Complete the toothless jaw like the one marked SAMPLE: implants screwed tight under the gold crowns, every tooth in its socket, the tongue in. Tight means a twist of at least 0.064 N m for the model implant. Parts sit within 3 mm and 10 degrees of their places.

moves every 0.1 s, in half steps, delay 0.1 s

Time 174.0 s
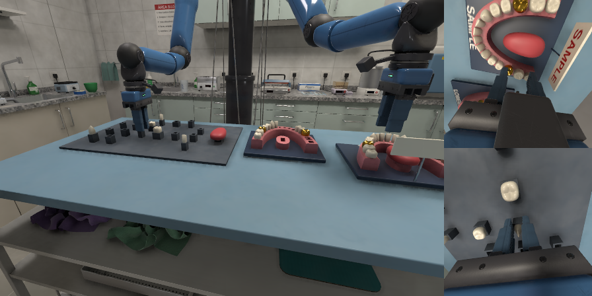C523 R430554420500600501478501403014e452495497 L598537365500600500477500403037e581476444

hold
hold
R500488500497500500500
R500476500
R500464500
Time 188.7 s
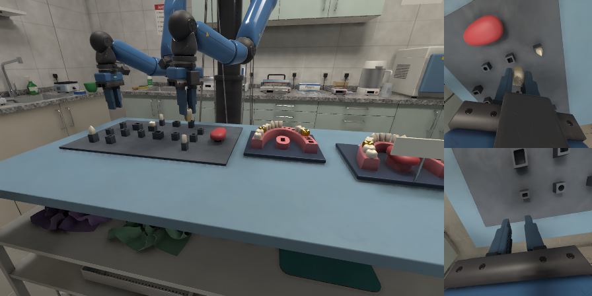C523 R393542454500600500478501403027e434505518 L479537403499600500421499439023e523491469

L622500452500566497500
L621500454500566497500
L613500458498562499500
L599500462500554500500
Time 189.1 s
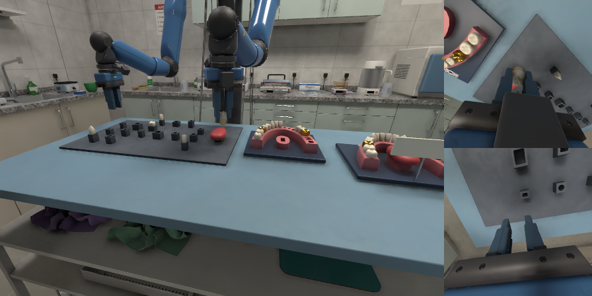C523 R393542454500600500478500403027e434505518 L503537394500600501402500478023e531492467

L573500473500540500500
L547500481498526499500
L522500491498514499500
L504498498
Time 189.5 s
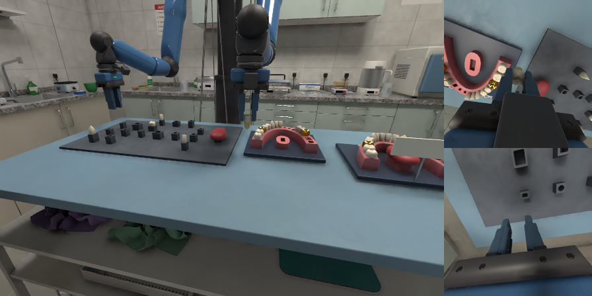C523 R393542454500600500478501403027e434505518 L517537388499600500400499506023e538492464

hold
hold
hold
B498505500
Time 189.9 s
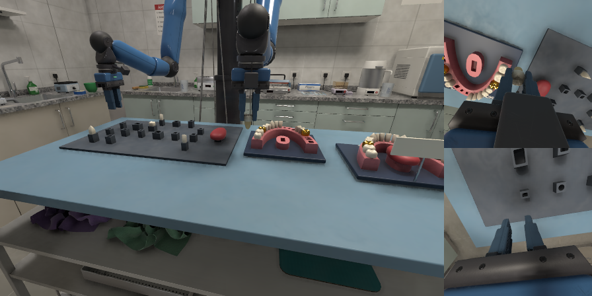C523 R393542454500600500478501403027e434505518 L517537388500600500400500506023e538492464

B496515500
B493525500
B490534500
B488541500
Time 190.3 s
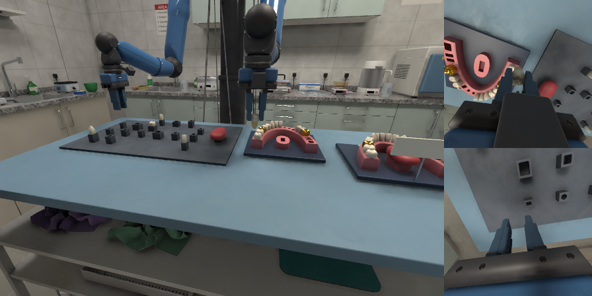C523 R400542454501600501478501403027e440505519 L524537388500600500400500506023e544492464

B487546500
B487546500
B487545500
B489541500
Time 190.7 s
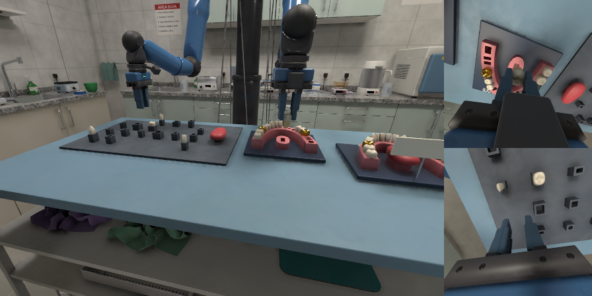C523 R423541455500600500478500403027e461505520 L547537389499600500400499506023e565492465

B490536500
B492527500
B495518500
B498508500
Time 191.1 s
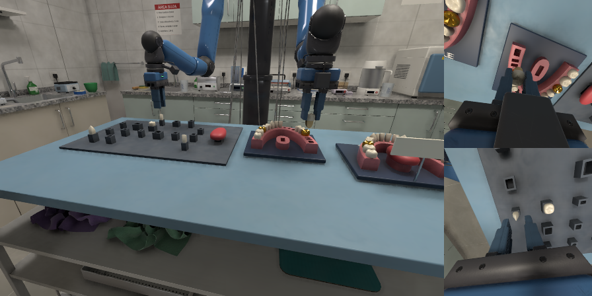C523 R438541456500600500478500403027e477505521 L562537390499600500400499506023e581492466

hold
hold
hold
hold
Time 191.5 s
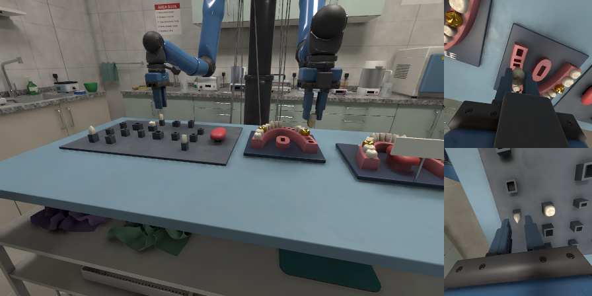C523 R437542456500600500478501403027e480505521 L562537390500600500400500506023e584492466

hold
R505506504
R502520504499500502500
R498534503
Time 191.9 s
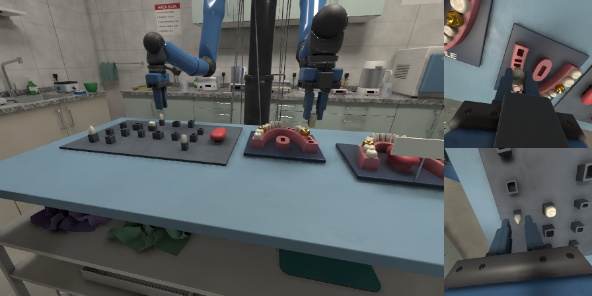C523 R439544457500600500478500403027e480505522 L563537390499600500400499506023e584492466

R496540502
R499536502
R502528501
R502520501
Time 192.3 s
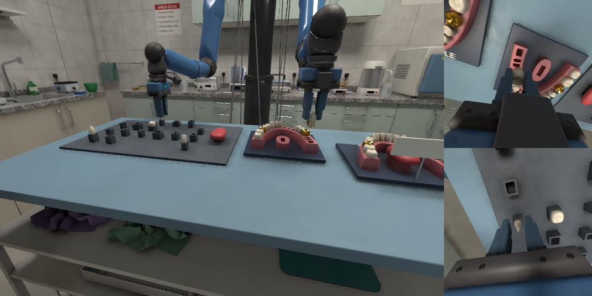C523 R438551457500600500478500403027e481505523 L562537390500600500400500506023e583492466

R502512501
hold
hold
R500500500500500500473
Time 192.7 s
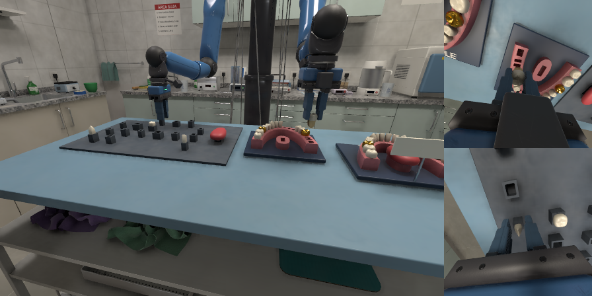C523 R438554457500600500478500403027e481505523 L563537390500600500400500506023e583492466

R500500500
R500498500
hold
hold
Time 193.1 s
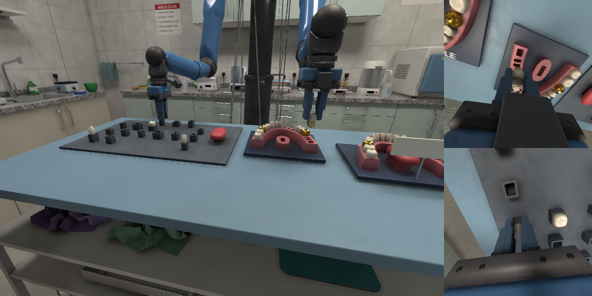C523 R438554457500600500478500403013e481505523 L562537390500600500400500506023e583492466

hold
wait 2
R500490500
R500478500
R500464500
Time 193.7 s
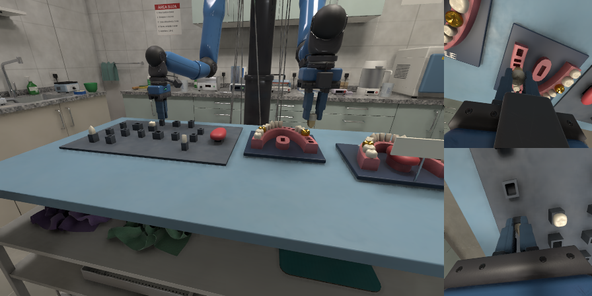C523 R438552457500600500478500403013e481505523 L562537390500600500400500506023e583492466

R504454498
R516450485500502500500
R532452464500504500500
R550460425501506498500
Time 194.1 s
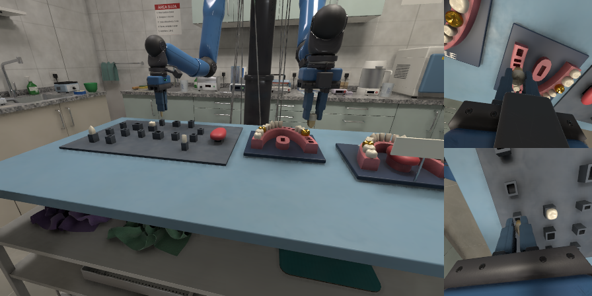C523 R440543455499600500477500403013e480505521 L562537390500600500400500506023e583492466

R567470392501506498500
R596482407500506500500
R620494441498508499500
R631500466498510499500
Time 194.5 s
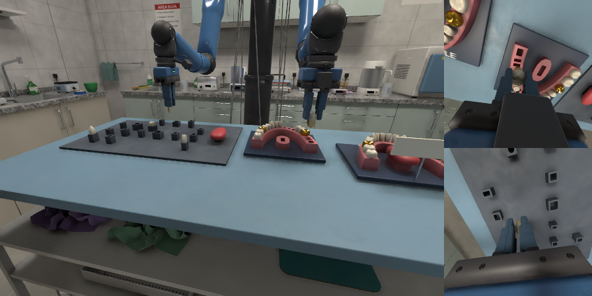C523 R458537435499600501472501404013e483501507 L562537390500600500400500506023e583492466

R631498479498508499500
R628500487498508499500
R624500489498510499500
R619502475498508499500
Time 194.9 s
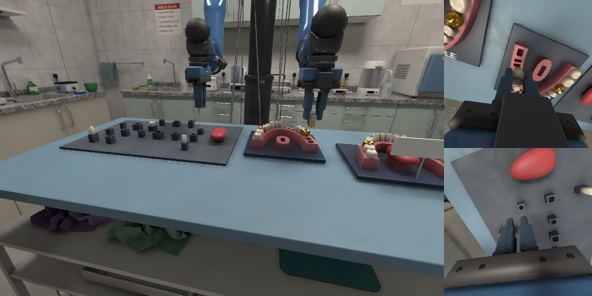C523 R487536430499600500465500406013e492501506 L563537390500600500400500506023e583492466

R616502460500508497500
R610500458501508498500
R598500464500506500500
R572500474498506499500
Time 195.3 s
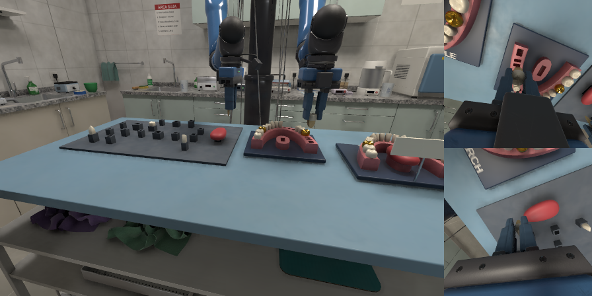C523 R512537421499600500460500408013e500496497 L562537390500600500400500506023e583492466

R546500485
R522500494
hold
hold
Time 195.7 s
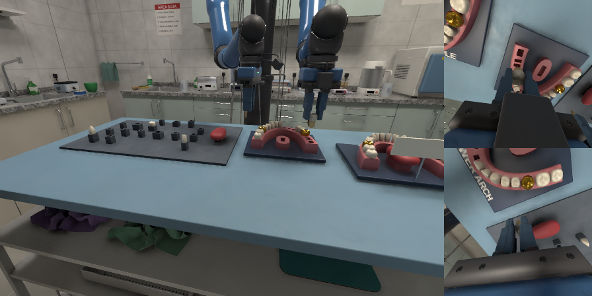C523 R521537418500600500458500409013e503495495 L563537390500600500400500506023e583492466

hold
L502508501
L502518501500502500500
L502526501
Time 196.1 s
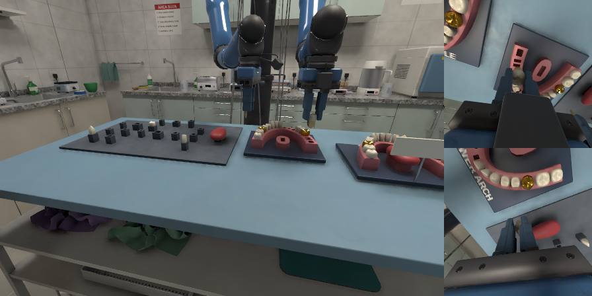C523 R521537418500600500458500409013e503495495 L562538390500600500400500506023e584492466

R500498500 L500532503
L500530500
L500526500
L500516500
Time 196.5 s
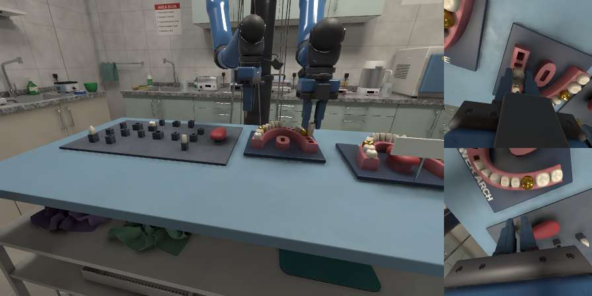C523 R521537418500600500458500409013e503495494 L563545390500600500400500507023e584492467

L500510500
hold
hold
hold
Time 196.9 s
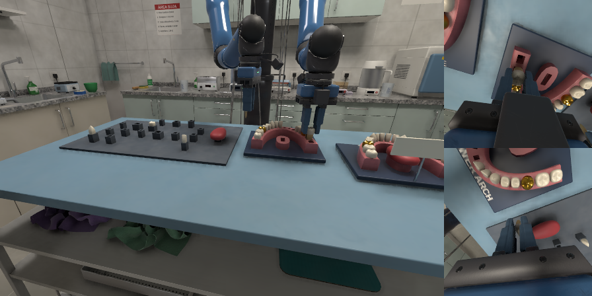C523 R521537418500600500458500409013e503495494 L563547390500600500400500507023e584492467

L500506503
L500514503498500499500
L500518500
L500516500500500500515
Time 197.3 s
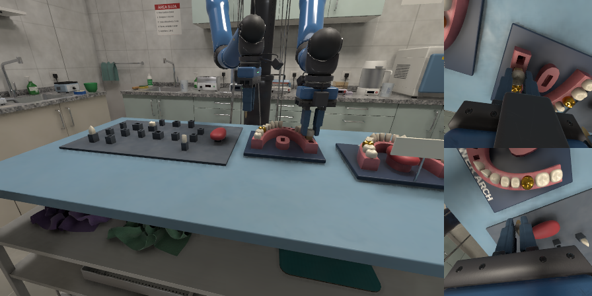C523 R521537418500600500458500409013e503495494 L563550390500600500400500507023e584493468

L500510500500500500509
L500506500
hold
hold
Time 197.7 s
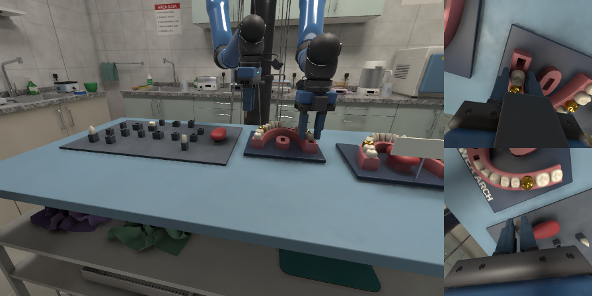C523 R521537418500600500458500409013e503495494 L563551390500600500400500507032e584493468

hold
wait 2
L500492500
L500482500
L500470500
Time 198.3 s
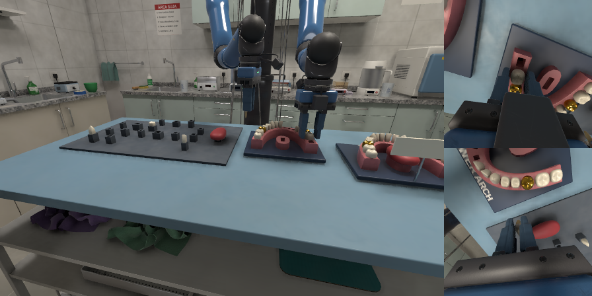C523 R521537418500600500458500409013e503495494 L563550390500600500400500507032e584493468

L500462500503500500500
L500464500
L501472498500496500495
L508486489500482500500
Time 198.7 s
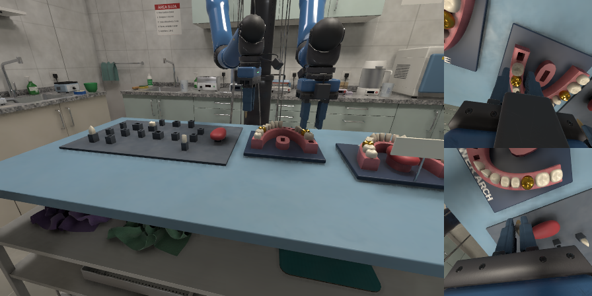C523 R521537418500600500458500409013e503495494 L563543390500600501400500506032e584492467

R504500501 L518496473500462500500
R523500500 L530500457500436500505
R546500499 L540500445498416499500
R575500497500502500500 L547498435498404499500
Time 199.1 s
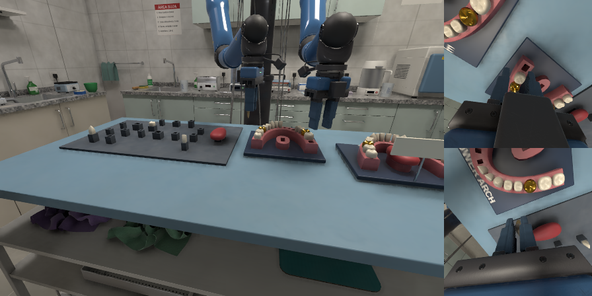C523 R524537418500600500458500409013e504494494 L568542383500600501405501469032e584489462

R600500498 L549498429498398499500
R606498500 L546498432498404499500
R598498499 L541498443497414500500
R576498500 L530498457497434500500
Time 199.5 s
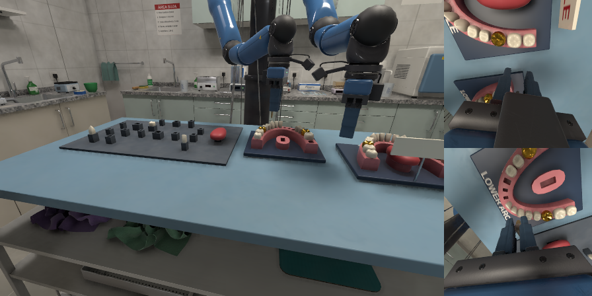C523 R546537418499600500457500410013e513490491 L578542368501600501451501413027e587477448

R548498499 L518498473500458500500
R522498501 L507498488500480500500
hold
R499500502 L499500502498500499500
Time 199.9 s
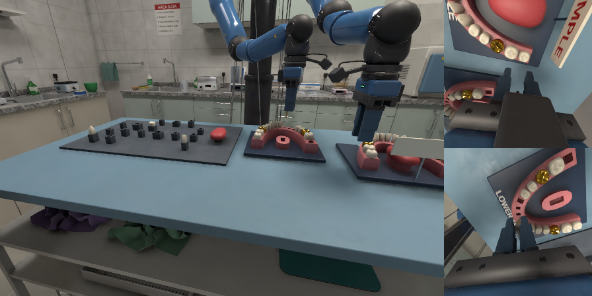C523 R555537418500600500457500410013e519487488 L581542363500600501477501403027e589467440

hold
hold
R500512500
R498526499
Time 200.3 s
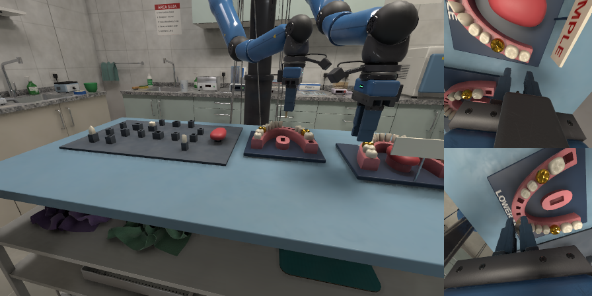C523 R555537418500600500457500410013e519487488 L581542363501600500477500403027e589467441

R497536500 L500498500
R499540502500498500500
R499530502
R500514500
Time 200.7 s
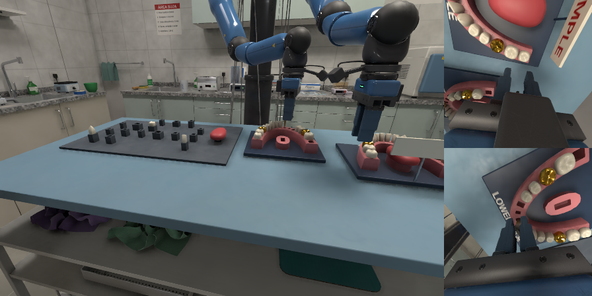C523 R554545418500600500458500409013e518487489 L581542363501600500477501403027e589467441

R500504500
hold
hold
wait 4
R502506501
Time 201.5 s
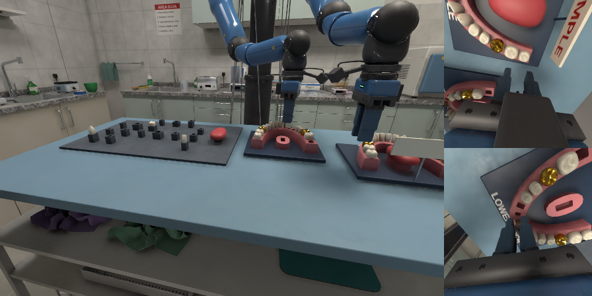C523 R554546417500600500458500409013e518487489 L581542363501600500477501403027e589467440

R502514501
R502518501
R500518500500500500514
R499512502500500500508
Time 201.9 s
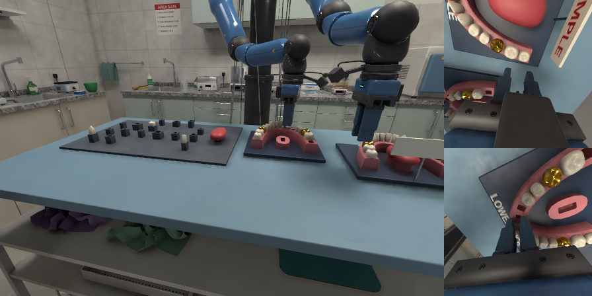C523 R555550418500600500458500409013e518487489 L581542363501600500477501403027e589467440

R500506500
hold
hold
hold
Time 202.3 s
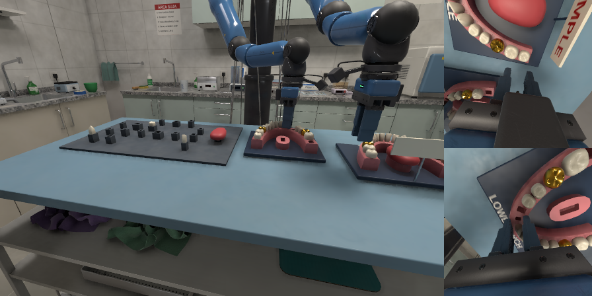C523 R555551418500600500458500409021e518487488 L581542363501600500477501403027e589467441

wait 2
R499492502 L500500500499500502500
R499482502
R500472500
R500464500
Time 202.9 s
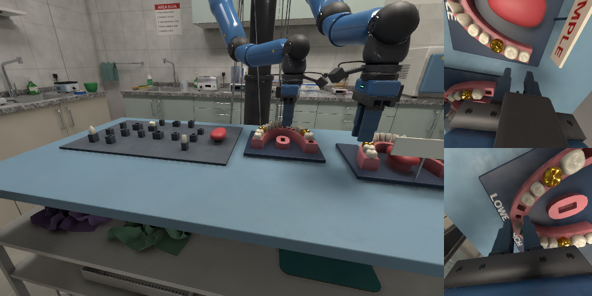C523 R555548418500600500458500409021e518487489 L581542363500600500477500403027e589468441

R500466500
R497476500500498500511
R484486498500484500500
R468496493500464500500 L496498502
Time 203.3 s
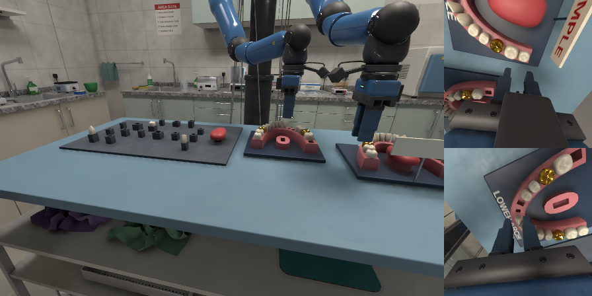C523 R554542418500600500460500408021e518487489 L581542363500600500477500403027e589468441

R446500489501440498500 L484498508
R428500486501420498500 L469500517
R416500484500410500500 L451500528
R412500483497404500500 L434500538
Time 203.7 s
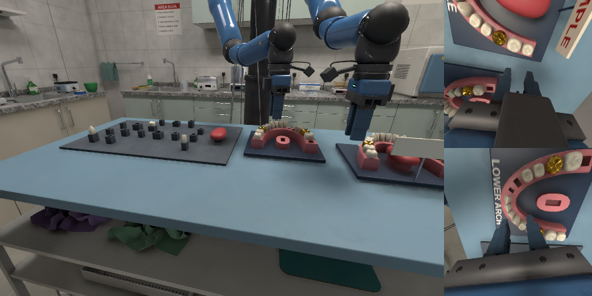C523 R538542414501600500519500402032e511490489 L575542366500600500477500403027e587473445

R412500483498402499500 L426500542
R412500483500400500500 L422500544
R412498481499400502500 L424500540
R413500482499402502500 L431500538
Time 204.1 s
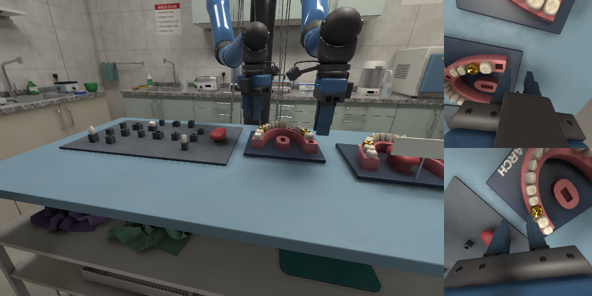C523 R521542411501600500575499434032e504491489 L560542374500600500477500403027e581479451

R413500482499402502500 L447500530
R413500482499402502500 L463500522
R412500481499400502500 L479498511
R413500482500400500500
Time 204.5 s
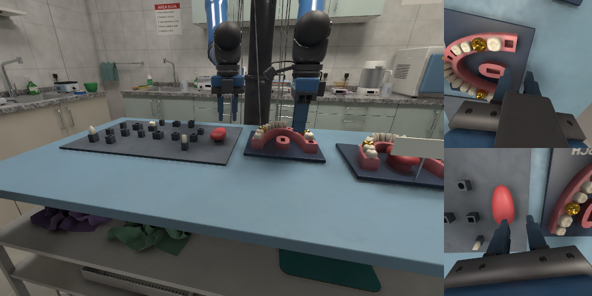C523 R501542407501600500600499504032e496490487 L549542380500600500477500403027e576482456

R413500482500402500500
R413498482499402502500 L500500500
R415498483499404502500
R419500484499410502500
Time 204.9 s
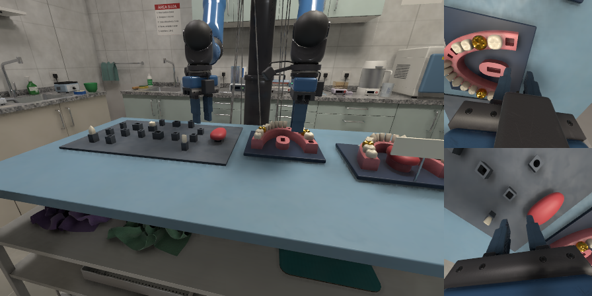C523 R482542403501600500570499572032e488487483 L549542380500600500477500403027e576482456

R432500486499424502500
R454498491499446502500
R474498495499468502500
R488498499500486500500
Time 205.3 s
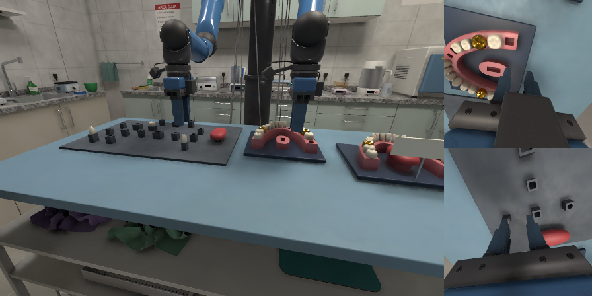C523 R468542400500600500524500597032e481483479 L549542381500600500477500403027e576482456

hold
hold
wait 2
B500499500
B501495500
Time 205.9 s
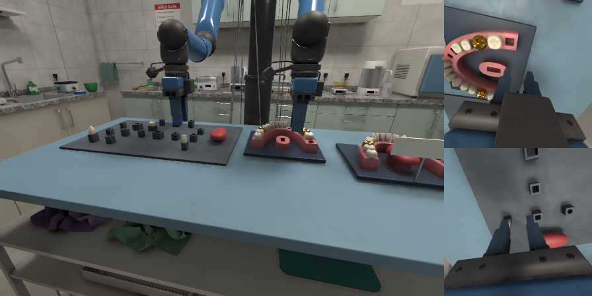C523 R468542400501600500523500597032e481483479 L549542381500600500477500403027e576482456

B502486500
B502475500
B503465500
B504456499
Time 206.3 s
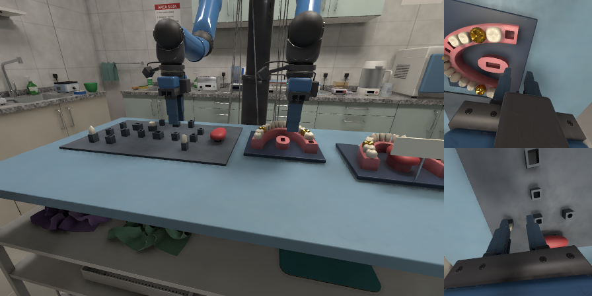C523 R461542401500600500523500597032e471483480 L542542381499600500477500403027e566482457

B505449499
B505444500
B506440500
B506439500
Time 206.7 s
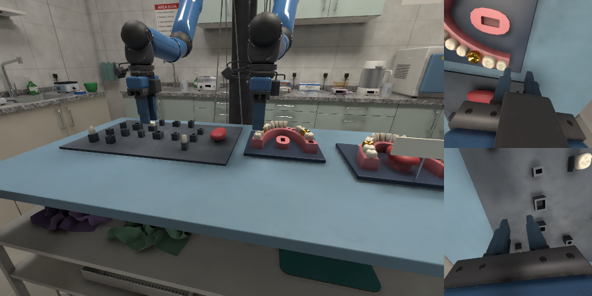C523 R436542405501600500523500597032e446483484 L517542385500600500477500403027e541482461

B506439500
B505441500
B505445500
B505451500
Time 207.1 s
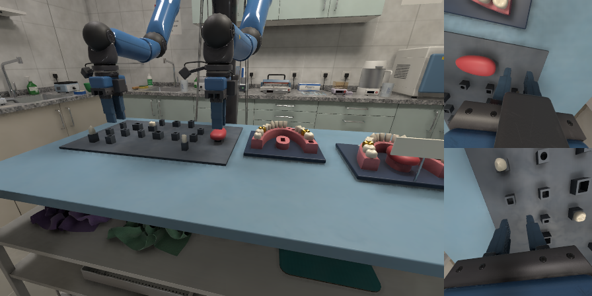C523 R412542408501600500523500597032e426483487 L493542388500600500477500403027e521482463

B504459500
B503468500
B502478500
B501488500
